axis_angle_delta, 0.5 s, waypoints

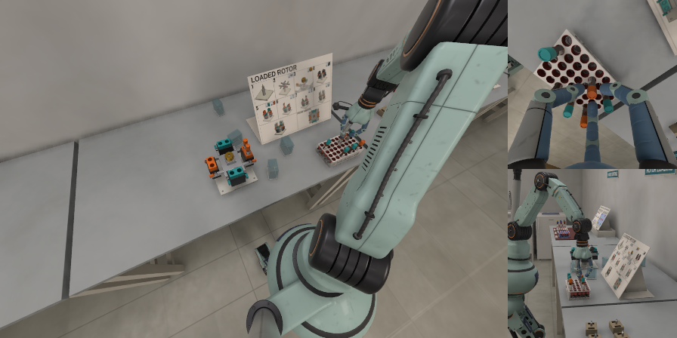R 316 -386 111, 0 0 -100, 28 -96 0, 28, tips 0 -22 146, 19 11 147, -19 11 147. Base. Camera 32 182 665, 45 -21 -87, -42 -91 0

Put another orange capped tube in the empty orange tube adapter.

position: 0.0 0.0 -1.0; rotation: -0.88 -0.47 0.03 0.3; gripper: 2.8; thumb: 0.0 0.0 0.0; index: 0.0 0.0 0.0; middle: 0.0 0.0 0.0
base: 0.1 0.0 0.0
